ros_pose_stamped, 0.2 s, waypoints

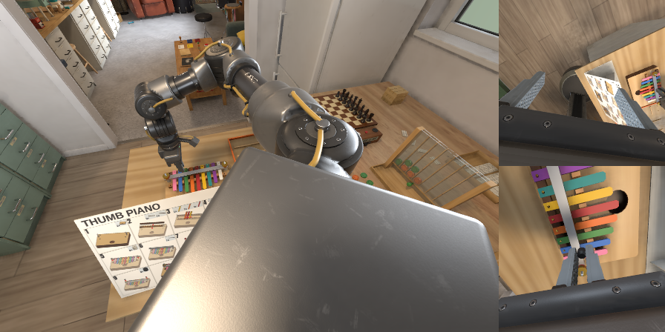R 508 -374 918, -1 0 -100, -63 78 0, 13. L 624 108 1279, 0 0 -100, 0 -100 0, 110. Head -66 52. Camera 81 -69 1500, 25 -56 -79, -91 -41 0
right_pose: {position: {x: 0.5079, y: -0.3744, z: 0.9182}, orientation: {x: 0.333, y: -0.943, z: -0.001, w: 0.002}}
right_gripper: {position: 0.0131}
left_pose: {position: {x: 0.6245, y: 0.1083, z: 1.2792}, orientation: {x: -1.000, y: 0.000, z: 0.000, w: 0.000}}
left_gripper: {position: 0.1100}
head: {pan: -1.153, tilt: 0.906}

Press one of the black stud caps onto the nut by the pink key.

right_pose: {position: {x: 0.5466, y: -0.3569, z: 0.9185}, orientation: {x: 0.333, y: -0.943, z: 0.000, w: 0.000}}
right_gripper: {position: 0.0004}
left_pose: {position: {x: 0.6241, y: 0.1080, z: 1.2794}, orientation: {x: -1.000, y: 0.000, z: 0.000, w: 0.000}}
head: {pan: -1.151, tilt: 0.906}
